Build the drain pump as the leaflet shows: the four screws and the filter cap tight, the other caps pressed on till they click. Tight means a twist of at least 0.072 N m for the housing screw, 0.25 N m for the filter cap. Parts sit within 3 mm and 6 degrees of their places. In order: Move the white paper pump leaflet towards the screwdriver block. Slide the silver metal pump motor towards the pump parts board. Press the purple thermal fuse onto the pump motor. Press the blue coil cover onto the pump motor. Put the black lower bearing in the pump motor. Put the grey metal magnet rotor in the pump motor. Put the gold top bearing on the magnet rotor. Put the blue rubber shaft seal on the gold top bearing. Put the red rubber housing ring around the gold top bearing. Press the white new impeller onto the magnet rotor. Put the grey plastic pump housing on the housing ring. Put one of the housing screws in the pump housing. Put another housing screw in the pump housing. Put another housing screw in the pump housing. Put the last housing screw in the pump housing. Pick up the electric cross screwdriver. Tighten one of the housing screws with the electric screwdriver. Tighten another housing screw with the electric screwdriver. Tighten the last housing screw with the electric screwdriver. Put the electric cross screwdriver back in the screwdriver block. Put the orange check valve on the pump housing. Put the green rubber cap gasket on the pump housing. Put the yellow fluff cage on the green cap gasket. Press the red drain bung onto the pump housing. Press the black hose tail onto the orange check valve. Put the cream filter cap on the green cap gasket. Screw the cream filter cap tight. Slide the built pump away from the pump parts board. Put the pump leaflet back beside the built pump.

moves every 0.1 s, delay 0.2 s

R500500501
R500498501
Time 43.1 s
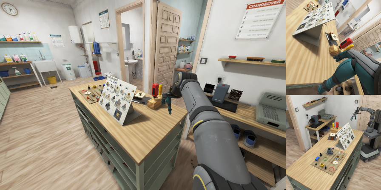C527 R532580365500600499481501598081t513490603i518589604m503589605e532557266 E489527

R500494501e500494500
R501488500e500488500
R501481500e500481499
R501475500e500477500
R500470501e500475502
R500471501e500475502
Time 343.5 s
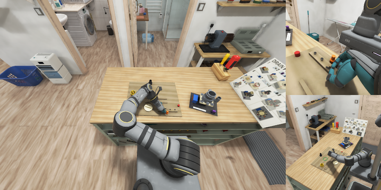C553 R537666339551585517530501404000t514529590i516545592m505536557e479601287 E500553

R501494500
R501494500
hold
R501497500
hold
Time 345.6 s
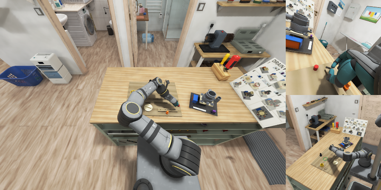C553 R555656344539592507558482420000t514529590i516545592m505536557e485595295 E500553

R523495508489486504500
R523495509489486504500
R524495509490487504500
R525495509490487504500
R525495509489487504500t501502499i500498499
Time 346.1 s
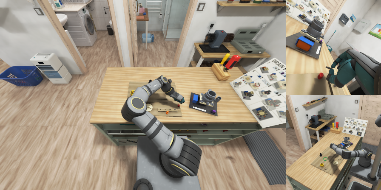C553 R564654347532595498574474438000t514529590i516545592m505536557e489593299 E500553

R525496508489487504500
R525496508489487504500
R524496508489486504500
R524495508489486504500
R524495508490486504500
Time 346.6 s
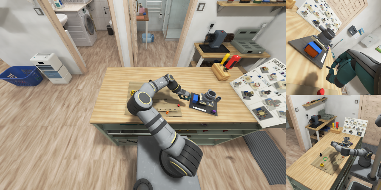C553 R575652351527595488586470459000t515529590i516545592m505536557e495590305 E500553

R525495509490487504500
R525496510490487504500
R525496510489487504500
R524497508489487504500
R523497508489486504500
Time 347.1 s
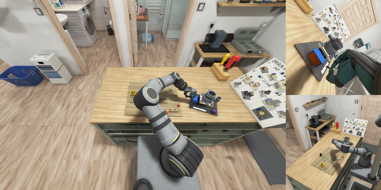C553 R586650354525594477594471483000t515529590i516545592m505536557e502588309 E500553

R521497507489486504500
R519497508490486504500
R518497507490487504500
R517498506490487504500
R515498506489487504500
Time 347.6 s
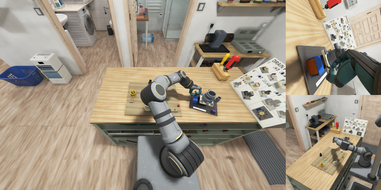C553 R595648357525591466597476507000t515529590i516545592m505536557e509585313 E500553

R513498505489487504500
R512499505489486504500
R511500505488485504500
R513500505488485504500
R518500506491489504500
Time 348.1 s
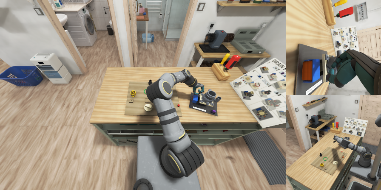C553 R602647360527586457594485531000t515529590i516545592m505536557e515583314 E500553

R525500507
R527503509
R524506508
R515506506
R507503502
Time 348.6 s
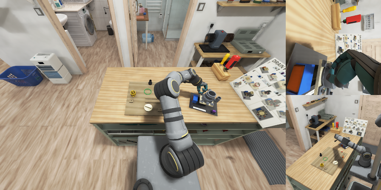C553 R611648363530582451590493543000t515529590i516545592m505536557e523583317 E500553

hold
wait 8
R501500500
R501501500
hold
hold
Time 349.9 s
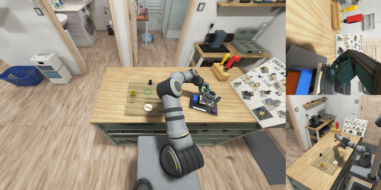C553 R614649364530582452590493543000t515529590i516545592m505536557e526585319 E500553

hold
R501501499498500503500
R501501499497500505500
R501501499497500506500
R501501499497500506500
Rt500502500
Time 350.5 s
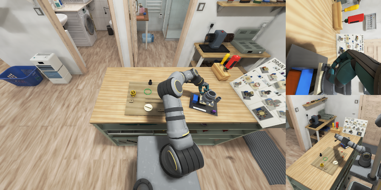C553 R614649363528582451590495543000t515529590i516545592m505536557e528584319 E500553

Ri501498499
Rm500501500
Rt500503499i500497499
hold
Rt500502499i500498499
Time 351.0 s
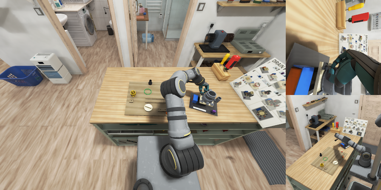C553 R613650363523582448590502543000t515529590i516545591m505536557e531584319 E500553

Rt500499500i500501500
Rt500497501i500502501
Rt500497501i500503501
Rt500496500i500503500
Rt500496500i500504500
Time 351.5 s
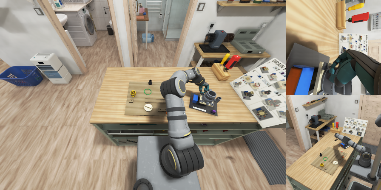C553 R613650363523582448590502543000t515530590i516544591m505537557e531584319 E500553

Rt500496500i500507500m500500501
Rt500499500i499506500m500500502
Rm500501504
Rm500501505
Rm500501505
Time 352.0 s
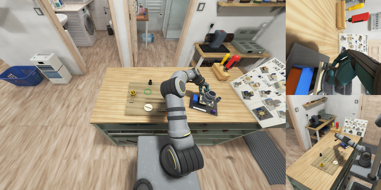C553 R613650363524582448590502543007t515525590i516552591m505536557e531584319 E500553

Rm500500505
Rm499501505
hold
hold
R503501500501504501500m500502503
R503502500501507501500
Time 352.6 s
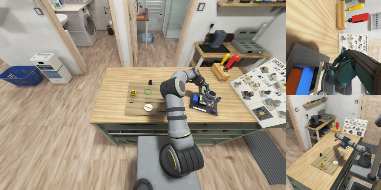C553 R613650363524582448590501543006t515525590i515553591m505535564e531584319 E500553

R504503500501510501500
R505504499501510500500
R504504499501508500500m501502501
R504505499
Rm501502500
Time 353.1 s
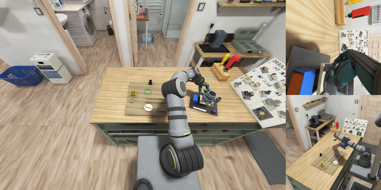C553 R613651364519583447594501535007t515525590i515553591m505536565e533586320 E500553

R503502498m500502500
Rm500502500
Rm500502499
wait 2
R502500498501501500500m499500501
R502501498501501498500
R502501498502501497500
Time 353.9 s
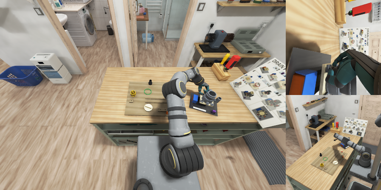C553 R614652364517583447595501532008t515525590i515553591m506538562e534588321 E500553

R501502498
hold
R501500499t500500501m501500500
Rm501499500
hold
R501500499500500499500
hold
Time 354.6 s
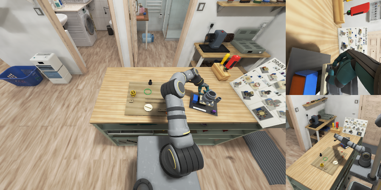C553 R614653363519583448595498531007t515526590i515553591m505537563e532589321 E500553

hold
Rt500501501i500498500
Rt500504500i500495500
hold
Ri500495500
Rt500502500i500495500
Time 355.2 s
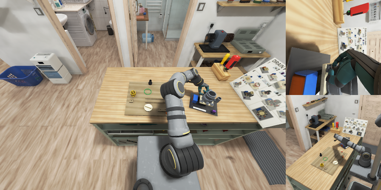C553 R614653363520583448595497531004t514527590i515551592m506536562e532589321 E500553

Rt500502500i500495500
Rt500503500i500495500
Rt500503500
Rt500501500i500499500
Rt500501499i500498499m500501500
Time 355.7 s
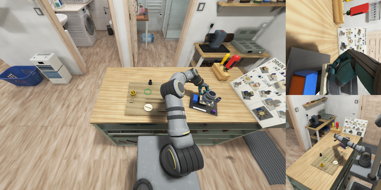C553 R614653363520583448595497531000t514531590i516544592m506536562e532589321 E500553

Rt501503498i501496498m500500498
Rm500500497
Ri501496498
R501499500m500500497
R501498500
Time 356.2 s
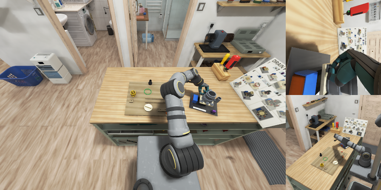C553 R614653363520583448595497531000t515531590i516544592m506536560e532589321 E500553

Ri500497499m500500497
R500497500t500502499i500498499m500501498
R500498500m500501499
Rm500500501
hold
hold
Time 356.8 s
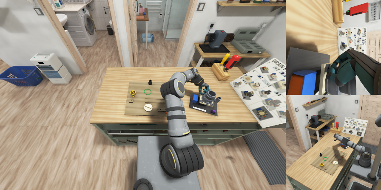C553 R614652363520583448595497531000t515532590i516543591m506537556e532588321 E500553

Rt500501500i500501500m500500501
Rt500499500i500502500m500500502
Rt500497500i499505500
Rt500496500i499505500
Rt500496500i499505500
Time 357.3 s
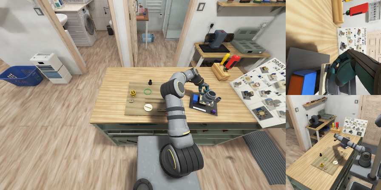C553 R614652363520583448595497531000t515532590i516544591m506536557e532588321 E500553

Rt500496500i500504500
Rt500496500i500504500m500500502
Rt500498500
Rm499501504
Rt500500501m499501505
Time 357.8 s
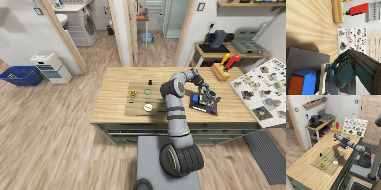C553 R614652363520583448595497531005t515526590i515551591m506536559e532588321 E500553

hold
Rm500502503
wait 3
R503500498500498501500t500502499i500499499m500500499
R504500497500495501500t501506497i501494497m500500498
R504501497t501511495i501490495m500500497
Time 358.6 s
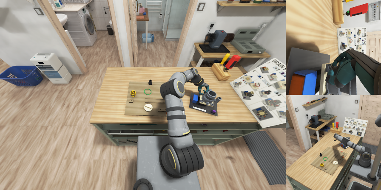C553 R614652363520583448595496531007t515526591i515553591m505537563e531588321 E500553

Rt502514493i502488494m500500497
R502502498t501510496i501492497m500500497
R502502499501500500500t499494503i498506504m500500502
Rt499493503i499506504m500501503
Rt499493503i498507504
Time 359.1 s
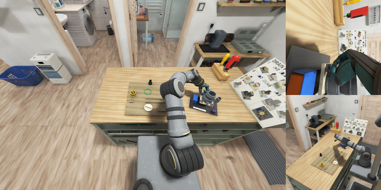C553 R614652363522583449593497536000t516535587i517544587m505536559e531587320 E500553

R502501499t500497502i499503502m500500502
Rm500501502
Rt500499501
Rm500501502
R502501499i500501501
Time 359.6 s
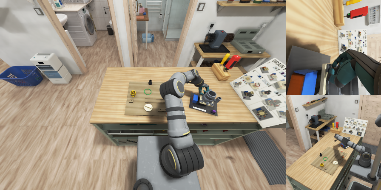C553 R614653363523583450593496536001t514529590i515550591m505536561e531587320 E500553

R502502498t501498502
Rm500502502
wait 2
Rt500503501i500495500m500501500
hold
Rt500503500
Rt501503500i501495500m500500501
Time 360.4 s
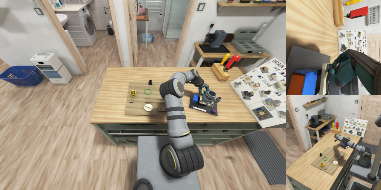C553 R614653363523583450593496536001t514530590i515551592m505536563e531587320 E500553

Rt501503500
Ri500496500
Rt501500499i500499499
Rt501502498i501497498m501501499
R501501498m501500497
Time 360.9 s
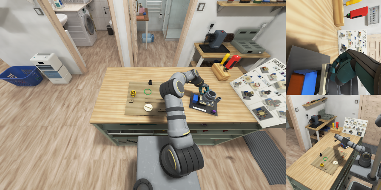C553 R615653363523583450593496536000t514533591i516546591m505535562e531587320 E500553

R501499498
R501497499m500500497
R501495499
R501495499t500503499m500500498
R501496499t500502499i500498499m500501498
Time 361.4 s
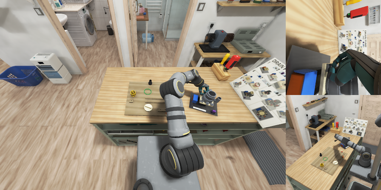C553 R614653363522583450593497536000t515533590i516546591m506535558e530587320 E500553

Rt500503499
Ri500497499m500501499
Rm500501499
hold
R500497503
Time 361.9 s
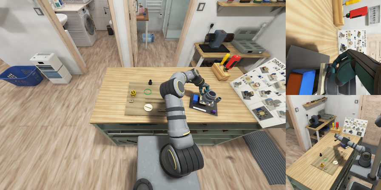C553 R614652363522583450593497536000t515533590i516546591m505536555e530586320 E500553

R497494509
R491493519
R483496529500499501500
R475501534499496501500
R468508534499492502500
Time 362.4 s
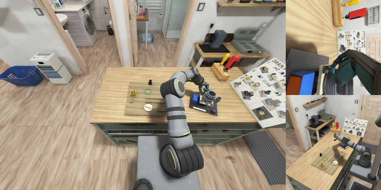C553 R613650366522583450593497536000t515533590i516546591m505537554e531587320 E500553

R463513531499490503500
R461516529499489503500
R463518528499490503500
R466519525499490503500
R472522520499492503500
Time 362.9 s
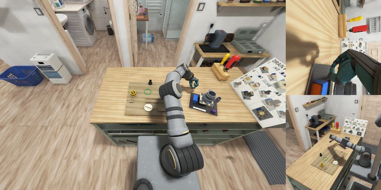C553 R599653380525583451589500546000t514533590i516546591m505537554e530593322 E500553

R480524514
R488526508500497501500
R495525504500499500500
R498519501
hold
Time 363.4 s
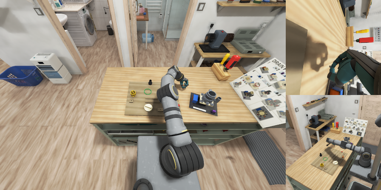C553 R588664388528583452584504555000t514533590i516546591m505537554e529600324 E500553

hold
R501500500
hold
hold
R493492496
R485485492500499501500
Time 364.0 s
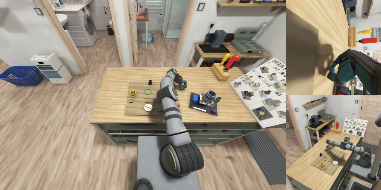C553 R587669389528583452583503555000t514533590i516546591m505537554e529603324 E500553

R476482487501495502500
R473485485502489503500e464464481
R474490484503484505500
R477494485504481506500
R478496485504480507500
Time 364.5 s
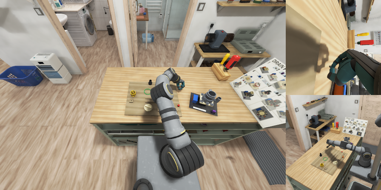C553 R579663385530585456578504562000t514533590i516546591m505537554e520594321 E500553

R477496485504480507500
R474497483504480507500
R471497481504479507500
R470498481504479507500
R470497482504479507500
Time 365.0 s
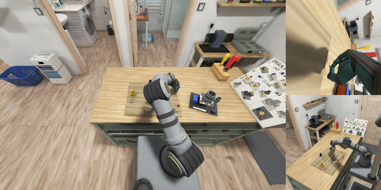C553 R569662378532590472555506583000t514533590i516546591m505537554e512577309 E500553

R473498483504479508500
R476499484504479508500
R480499486504479507500
R482499487504480507500
R479500486504483506500
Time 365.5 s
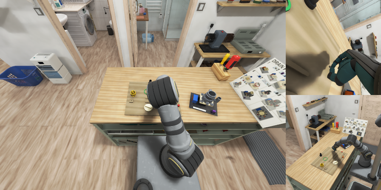C553 R556661371529595488524505597000t514533590i516546591m505537554e514564298 E500553

R475502484503488505500
R475507485501493503500
R479510489
R488509494
hold
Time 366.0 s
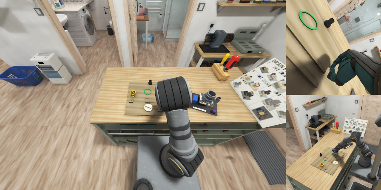C553 R546663365523597498503501600000t514533590i516546591m505537554e519557291 E500553

hold
R501500500500500500500
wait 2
R501502499
R500505499
R500506499
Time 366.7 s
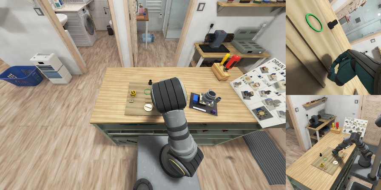C553 R543664364523597498503501600000t514533590i516546591m505537554e516558291 E500553

R500505500
hold
R501501500
hold
hold
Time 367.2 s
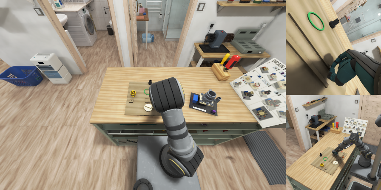C553 R543666364523597498503501600000t514533590i516546591m505537554e515559292 E500553

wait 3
R500501501
R500502501
hold
R501501500
hold
hold
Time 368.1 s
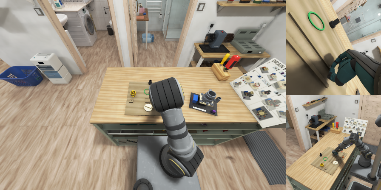C553 R543667364523597498503501600000t514533590i516546591m505537554e515560293 E500553

R501501500
hold
hold
R500500500
R500499501
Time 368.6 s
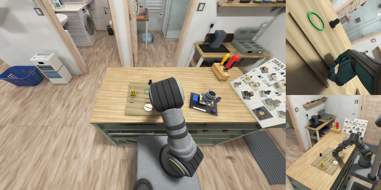C553 R543667364523597498503501600000t514533590i516546591m505537554e515560293 E500553

R500498501
R501499502
Ri501496498
R501501501
hold
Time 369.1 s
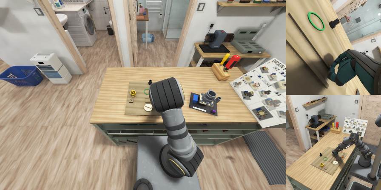C553 R543666364523597498503501600000t514533590i516546592m505537554e515559292 E500553

R500501500
hold
hold
Rt500501500i500498499
Rt501500500i500499500
Rt500499500i500501500
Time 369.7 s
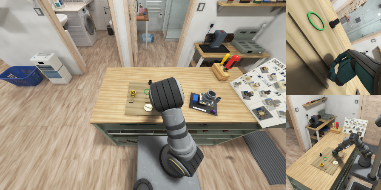C553 R543667364523597498503501600000t514533590i516545592m505537554e515560293 E500553

Rt500498500i500502500
Rt500497500i500503500
Rt500496500i500504500
Rt500494500i499508500m500500503
Ri499506500m500500505
